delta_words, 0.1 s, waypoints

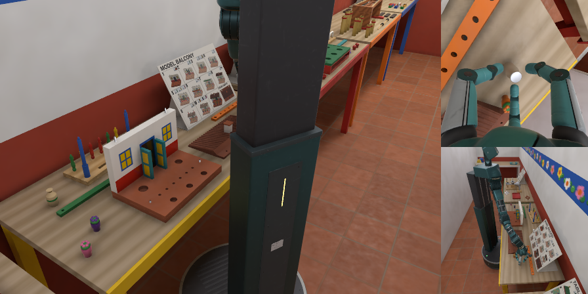R 166 715 1594, 27 94 20, 90 -17 -39, 46, tips 0 -32 153, 27 15 152, -27 16 153. Base. Camera 774, 0 53 85, 100 0 0

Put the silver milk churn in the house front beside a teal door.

R right 1 down 23 near 1 close 1t500500500i500500500m500500500 B500500499
